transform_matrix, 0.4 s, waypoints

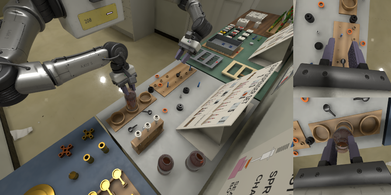R 430 -120 165, 26 0 -97, 0 -100 0, 27. L 470 201 182, -5 -70 -71, -100 7 0, 32. Base. Camera 789 -329 608, -47 41 -78, 69 73 -3
right matrix: 0.966 -0.002 0.260 0.430 -0.002 -1.000 0.000 -0.120 0.260 0.000 -0.966 0.165; gripper: 0.027
left matrix: -0.047 -0.998 -0.047 0.470 -0.707 0.066 -0.704 0.201 0.706 0.000 -0.708 0.182; gripper: 0.032
base: 0.000 0.000 0.000

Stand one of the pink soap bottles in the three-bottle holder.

right matrix: 0.966 -0.002 0.260 0.430 -0.002 -1.000 0.000 -0.120 0.260 0.000 -0.966 0.155; gripper: 0.000
left matrix: -0.047 -0.998 -0.046 0.470 -0.707 0.066 -0.704 0.201 0.706 -0.001 -0.708 0.182
